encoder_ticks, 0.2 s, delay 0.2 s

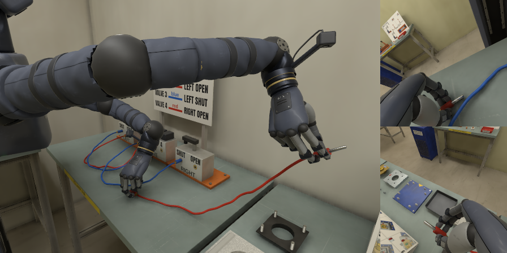R joints 116 59 -116 60 -112 98 -14, 559 -662 289, 50 -39 -77, -85 -41 -34, 8, tips 15 35 124, 25 58 126, 6 58 126, -10 43 56, -22 42 51. L joints 68 -13 -93 65 -73 76 98, 332 -199 15, 0 0 -100, 91 42 0, 8, tips 15 -34 124, 24 -57 125, 6 -57 125, -10 -40 61, -21 -40 55. Torso joints 692. Base. Camera 125 -841 465, 54 78 -31, 82 -57 1
3365,2722,727,2726,779,3163,1885,8,15,35,124,25,58,126,6,58,126,-10,43,56,-22,42,51,2823,1896,989,2790,1213,2909,3163,8,15,-34,124,24,-57,125,6,-57,125,-10,-40,61,-21,-40,55,692,0,0,2048

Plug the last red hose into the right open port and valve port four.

3375,2746,731,2769,787,3176,1882,0,17,54,116,22,48,122,5,47,121,-10,43,56,-22,41,51,2841,1900,998,2814,1221,2918,3181,0,17,-55,116,22,-46,121,5,-47,120,-10,-42,57,-21,-41,51,692,0,0,2048
